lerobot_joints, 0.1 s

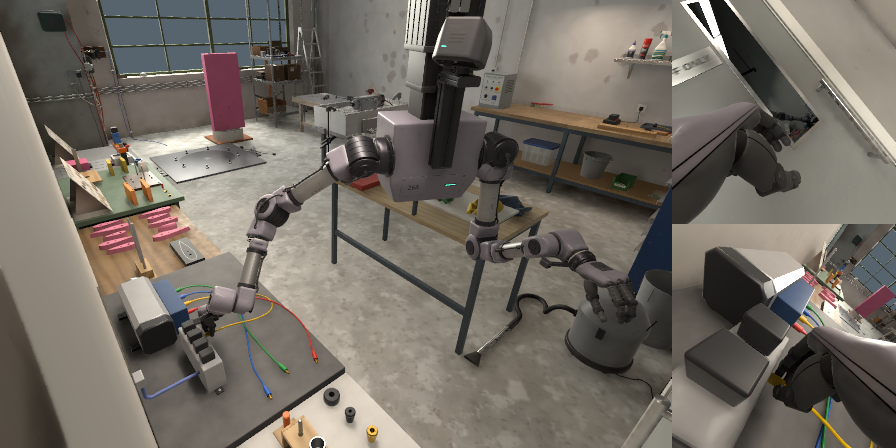R joints -31 52 67 35 -72 142, 66 -740 57, 2 -3 -100, -86 -51 0, 7, tips 14 34 124, 21 58 126, 5 55 125, -12 43 56, -28 41 51. L joints 0 1 128 0 -50 0, 539 277 384, 66 2 -75, -75 1 -66, 38, tips 15 -21 125, 23 -73 125, 5 -73 125, -11 -40 66, -27 -38 59. Torso joints 638. Base. Camera 1057 -501 989, -86 17 -48, 19 98 1
{"right_j1.pos": -31.0, "right_j2.pos": 52.5, "right_j3.pos": 67.5, "right_j4.pos": 34.9, "right_j5.pos": -72.3, "right_j6.pos": 142.4, "right_grip.pos": 7, "right_thumb_x.pos": 13.8, "right_thumb_y.pos": 34.2, "right_thumb_z.pos": 123.9, "right_index_x.pos": 21.4, "right_index_y.pos": 58.1, "right_index_z.pos": 125.8, "right_middle_x.pos": 5.0, "right_middle_y.pos": 54.8, "right_middle_z.pos": 125.0, "right_ring_x.pos": -11.8, "right_ring_y.pos": 42.8, "right_ring_z.pos": 56.1, "right_little_x.pos": -27.8, "right_little_y.pos": 40.6, "right_little_z.pos": 50.6, "left_j1.pos": 0.0, "left_j2.pos": 1.1, "left_j3.pos": 127.7, "left_j4.pos": 0.0, "left_j5.pos": -49.7, "left_j6.pos": 0.0, "left_grip.pos": 39, "left_thumb_x.pos": 15.5, "left_thumb_y.pos": -20.5, "left_thumb_z.pos": 124.6, "left_index_x.pos": 22.8, "left_index_y.pos": -73.0, "left_index_z.pos": 125.3, "left_middle_x.pos": 5.0, "left_middle_y.pos": -73.2, "left_middle_z.pos": 125.3, "left_ring_x.pos": -11.3, "left_ring_y.pos": -39.8, "left_ring_z.pos": 66.0, "left_little_x.pos": -27.1, "left_little_y.pos": -37.9, "left_little_z.pos": 59.4, "t1.pos": 638.1, "forward.pos": 0.0, "left.pos": 0.0, "turn_left.pos": 0.0}

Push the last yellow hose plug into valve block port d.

{"right_j1.pos": -28.4, "right_j2.pos": 52.6, "right_j3.pos": 65.5, "right_j4.pos": 34.2, "right_j5.pos": -72.5, "right_j6.pos": 140.7, "right_grip.pos": 0, "right_thumb_x.pos": 17.9, "right_thumb_y.pos": 61.9, "right_thumb_z.pos": 112.0, "right_index_x.pos": 20.4, "right_index_y.pos": 42.3, "right_index_z.pos": 119.7, "right_middle_x.pos": 5.0, "right_middle_y.pos": 41.9, "right_middle_z.pos": 118.1, "right_ring_x.pos": -11.7, "right_ring_y.pos": 42.9, "right_ring_z.pos": 56.1, "right_little_x.pos": -27.6, "right_little_y.pos": 40.6, "right_little_z.pos": 50.5, "left_j1.pos": 0.4, "left_j2.pos": 0.5, "left_j3.pos": 127.5, "left_j4.pos": -0.2, "left_j5.pos": -49.7, "left_j6.pos": -0.4, "left_grip.pos": 39, "left_thumb_x.pos": 15.5, "left_thumb_y.pos": -20.6, "left_thumb_z.pos": 124.6, "left_index_x.pos": 22.5, "left_index_y.pos": -73.5, "left_index_z.pos": 125.5, "left_middle_x.pos": 5.0, "left_middle_y.pos": -73.2, "left_middle_z.pos": 125.3, "left_ring_x.pos": -11.5, "left_ring_y.pos": -39.8, "left_ring_z.pos": 66.1, "left_little_x.pos": -27.2, "left_little_y.pos": -37.9, "left_little_z.pos": 59.5, "t1.pos": 638.1, "forward.pos": 0.0, "left.pos": 0.1, "turn_left.pos": 0.0}
